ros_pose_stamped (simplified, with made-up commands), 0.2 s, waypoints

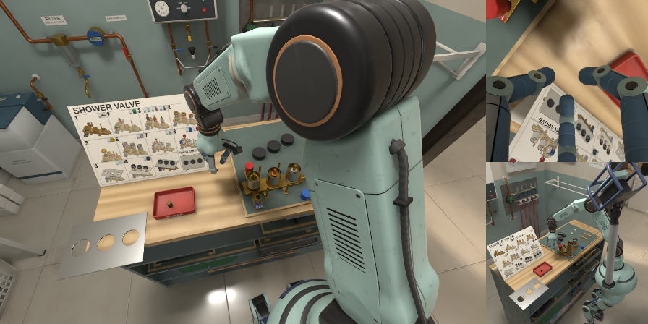R 461 154 146, -1 1 -100, -20 98 1, 30, tips 0 -23 147, 20 11 147, -20 11 147. Base. Head -17 52. Camera 44 188 669, 59 -18 -78, -29 -96 0
pose: {position: {x: 0.4609, y: 0.1539, z: 0.1457}, orientation: {x: 0.098, y: -0.995, z: -0.003, w: 0.003}}
gripper: {position: 0.0296}
thumb: {thumb_x: 0.0000, thumb_y: -0.0230, thumb_z: 0.1465}
index: {index_x: 0.0197, index_y: 0.0113, index_z: 0.1466}
middle: {middle_x: -0.0198, middle_y: 0.0112, middle_z: 0.1467}
base: {forward: 0.0000, left: 0.0000, turn_left: 0.000}
head: {pan: -0.299, tilt: 0.901}

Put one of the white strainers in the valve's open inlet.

pose: {position: {x: 0.4712, y: 0.0889, z: 0.1457}, orientation: {x: 0.141, y: -0.990, z: 0.001, w: 0.005}}
gripper: {position: 0.0302}
thumb: {thumb_x: 0.0000, thumb_y: -0.0231, thumb_z: 0.1465}
index: {index_x: 0.0197, index_y: 0.0113, index_z: 0.1465}
middle: {middle_x: -0.0200, middle_y: 0.0112, middle_z: 0.1467}
base: {forward: -0.0001, left: 0.0001, turn_left: 0.000}
